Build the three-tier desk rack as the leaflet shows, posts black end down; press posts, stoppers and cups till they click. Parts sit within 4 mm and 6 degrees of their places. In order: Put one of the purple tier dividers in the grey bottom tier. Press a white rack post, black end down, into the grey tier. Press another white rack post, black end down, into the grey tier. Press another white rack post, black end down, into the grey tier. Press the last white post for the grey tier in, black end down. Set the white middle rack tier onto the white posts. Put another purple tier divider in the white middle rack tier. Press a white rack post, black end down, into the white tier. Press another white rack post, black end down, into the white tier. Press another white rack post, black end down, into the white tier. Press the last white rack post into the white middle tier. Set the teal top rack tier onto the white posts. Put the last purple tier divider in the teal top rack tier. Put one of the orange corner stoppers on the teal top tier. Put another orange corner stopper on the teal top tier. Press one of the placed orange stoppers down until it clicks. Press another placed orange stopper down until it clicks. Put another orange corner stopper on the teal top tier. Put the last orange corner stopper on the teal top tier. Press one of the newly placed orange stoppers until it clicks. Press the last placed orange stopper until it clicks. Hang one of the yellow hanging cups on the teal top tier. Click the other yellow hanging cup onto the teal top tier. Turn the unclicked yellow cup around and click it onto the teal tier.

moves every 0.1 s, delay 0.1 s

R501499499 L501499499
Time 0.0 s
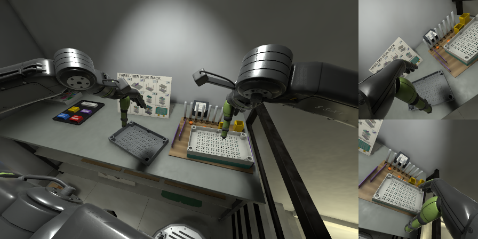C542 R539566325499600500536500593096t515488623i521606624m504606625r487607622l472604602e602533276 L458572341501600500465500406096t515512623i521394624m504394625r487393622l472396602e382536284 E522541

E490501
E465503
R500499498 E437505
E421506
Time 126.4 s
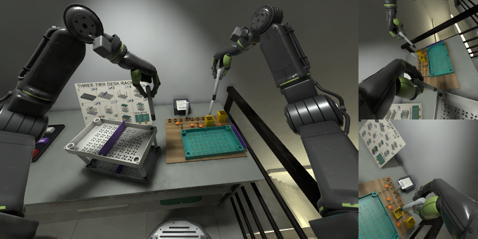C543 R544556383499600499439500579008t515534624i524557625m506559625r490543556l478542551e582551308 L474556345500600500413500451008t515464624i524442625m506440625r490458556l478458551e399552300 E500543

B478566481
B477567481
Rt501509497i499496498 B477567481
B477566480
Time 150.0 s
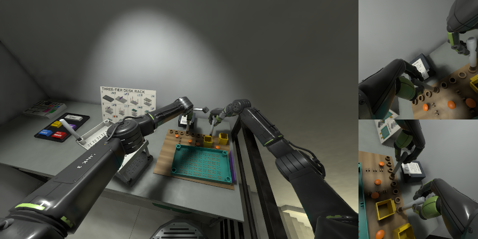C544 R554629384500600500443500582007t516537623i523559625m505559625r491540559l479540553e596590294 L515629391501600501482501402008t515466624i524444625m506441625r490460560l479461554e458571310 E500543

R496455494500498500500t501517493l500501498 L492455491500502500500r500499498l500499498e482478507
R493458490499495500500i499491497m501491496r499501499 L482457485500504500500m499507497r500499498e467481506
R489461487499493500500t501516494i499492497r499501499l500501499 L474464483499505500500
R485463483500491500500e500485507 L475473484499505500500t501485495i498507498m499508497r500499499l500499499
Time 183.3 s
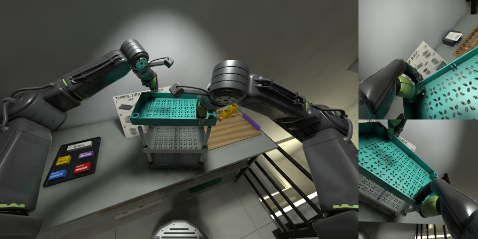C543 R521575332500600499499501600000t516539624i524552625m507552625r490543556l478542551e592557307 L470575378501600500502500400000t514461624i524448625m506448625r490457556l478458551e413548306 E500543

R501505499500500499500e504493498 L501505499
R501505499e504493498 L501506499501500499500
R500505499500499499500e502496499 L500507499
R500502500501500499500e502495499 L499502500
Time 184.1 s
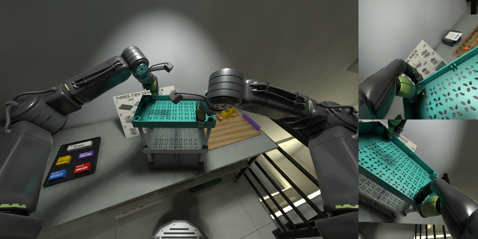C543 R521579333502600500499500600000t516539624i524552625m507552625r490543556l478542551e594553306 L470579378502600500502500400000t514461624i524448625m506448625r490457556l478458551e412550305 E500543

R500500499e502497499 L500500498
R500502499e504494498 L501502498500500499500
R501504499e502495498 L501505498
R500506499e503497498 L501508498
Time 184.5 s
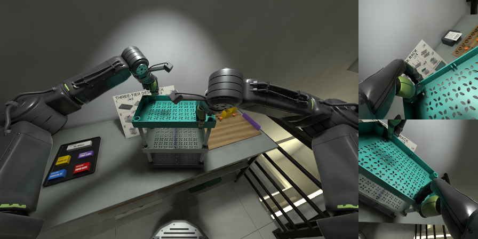C543 R521580333502600500499500600000t516539624i524552625m507552625r490543556l478542551e595551305 L470581378503600500502500400000t514461624i524448625m506448625r490457556l478458551e412551305 E500543

R499509499e502500499 L501510498
R500511498t503514495e501502499 L501511498t502487496i499506498m500507496
R500509499e503497498 L501507498
R500508499e504497498 L501508498
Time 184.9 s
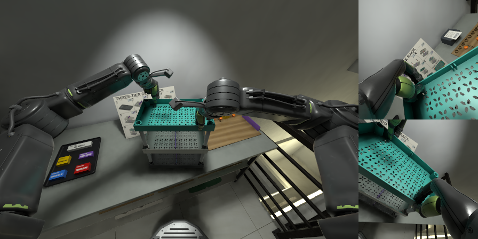C543 R521585333502600500499500600000t516538624i524552625m507552625r490543556l478542551e596551304 L471586378503600500502500400000t515461624i524448626m506448625r490457556l478458551e411553305 E500543

hold
hold
R500501500
hold
Rt502510496i499496498m499496498 L500502498t501491497i498505498m499505498
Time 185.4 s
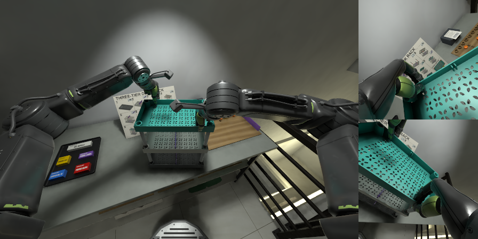C543 R521585333502600500499500600000t516538624i524552625m507552625r490543556l478542551e597550305 L471586379503600501502501400000t515461624i524448626m506448624r490457556l478458551e411554306 E500543

Rt501504499i500499499m500499499 Lt500497499i499502499m500502499
Rt500499500i500501500m500501500 Lt500501500i500499500m500499500
Rt500497500i500503500m500503500 Lt500503500i501497500m500497500
Rt500495500i500505500m500505500 Lt500505500i500494500m500495500
Rt500488500i500513500m500513500r500498503l500498504 Lt500512500i501486499m500487500r500502503l500501504
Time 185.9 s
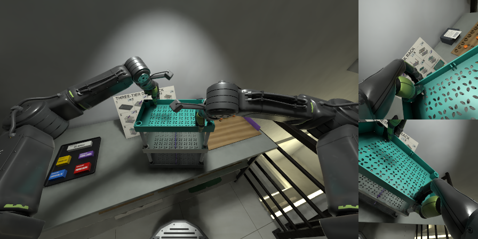C543 R521586333502600500499500600005t516535624i524555625m507555625r490543556l478542551e596550304 L471587378503600500502500400004t514464624i524445626m506445624r490457556l478458551e411554305 E500543

Rt500490500r500499503l500499503 Lt501508501i500488500m500489501r500501503l500501503
Rt499496500r500498507l501498506 L500498498t501505500i500493500m500493501r500502507l501502506
Rr500500504l501499503 Li499499500r500500504l500501503
Rr500500502l500500502 Lr500500504l500500503
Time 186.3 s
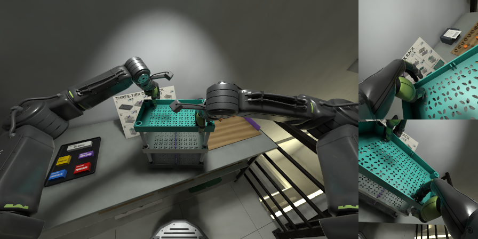C543 R521586333502600500499500600024t515527624i524566625m507566625r490541562l479539556e596550304 L471587378503600500502500400023t515472624i524434625m506434625r490459562l479461557e411554305 E500543

R500498499r500500502l500500502 L500498499r500500502l500500502
R500494499 L500494499r500500502l501501502
R500489499 L499487499l500500501
R502481500r500500502l500500502 L497479497r500501501l500500501
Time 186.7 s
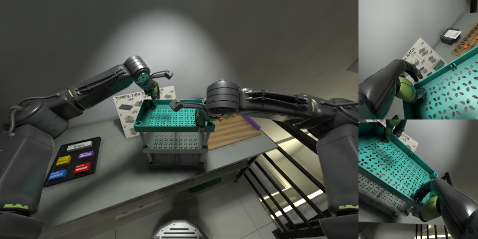C543 R521584333502600500499500600023t515528624i524566625m507566625r490541564l478539558e596549304 L470584378503600500502500400023t515472624i524434625m506434625r490459565l479461559e411553305 E500543

R505475502500502500500 L495475494500503500500r500501501
R511477506500505500500r500499501e506479494 L487477485500507500500
R517483512500508500500r500499501l501500500e510479491 L479481477500511501500r500500501
R523488517500510500500 L472486469500515501500
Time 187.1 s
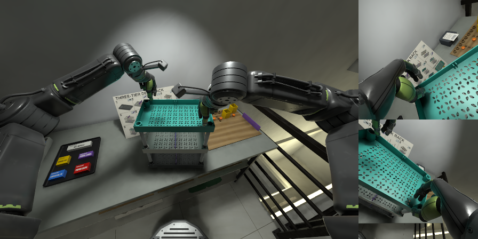C543 R525575337502600500506500600023t515528624i524566625m507566625r490540566l478539560e598542302 L465575372502600500492500400023t515472624i524434625m506434625r490460566l478461559e405550301 E500543

R527491520500512501500 L468490464500517500500
R530493521501513501500 L466494462500518500500
R530494522501513500500 L466495462500519500500
R530495522500513500500 L466494461500519500500e466503462
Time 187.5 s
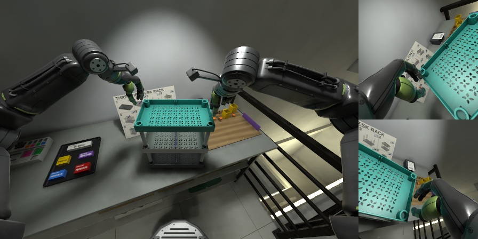C543 R538572347500600500525500597023t515528624i524566625m507566625r490540566l479539559e603542299 L451572357502600501466501406023t515472624i524434625m506434625r490460566l478461559e388552287 E500543

R530495521500513500500 L466495462499518501500e470501461
R530496520501513500500 L467494464499518501500
R529497518501511500500 L469495467499516500500
R522496513500508500500 L477496476499512500500
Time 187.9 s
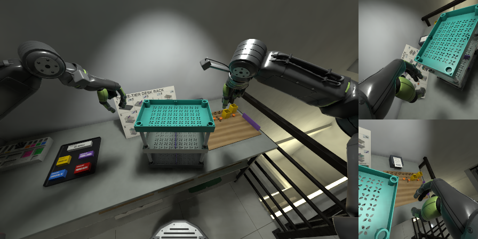C543 R551571356500600500542500591023t515528624i524566625m507566625r490540566l479539559e606542297 L437570342501600500443501418023t515472624i524434625m506434625r490460566l478461559e376553270 E500543

R514498508500506500500 L486499485499508500500
R507499504 L494500493499504500500
hold
hold
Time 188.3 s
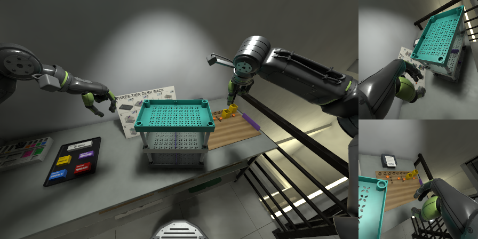C543 R554570359500600499547501588023t515528624i524566625m507566625r490540566l479539559e606542297 L433570338501600500437500422023t515472624i524434625m506434625r490460566l478461559e374553266 E500543

hold
hold
hold
B501498500
B504493501
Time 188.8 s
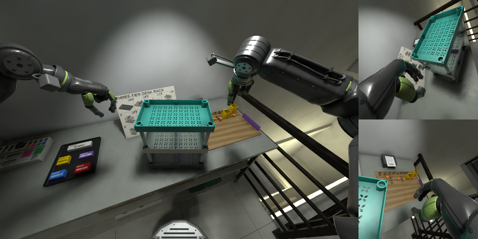C543 R554570359500600500547500588023t515528624i524566625m507566625r490540566l479539559e607542297 L433570338501600499437500422023t515472624i524434625m506434625r490460566l478461559e375553266 E500543

B507485502
B511477504
L505498500 B515470505
B519463506
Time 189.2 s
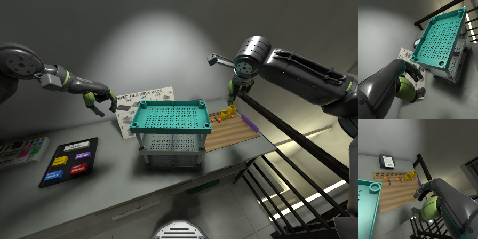C543 R555570359500600500547500588023t515528624i524566625m507566625r490540566l479539559e608542297 L434570338501600499437500422023t515472624i524434625m506434625r490460566l478461559e376553268 E500543

B522457506
L501499499 B525451507
B527447509
B529443510
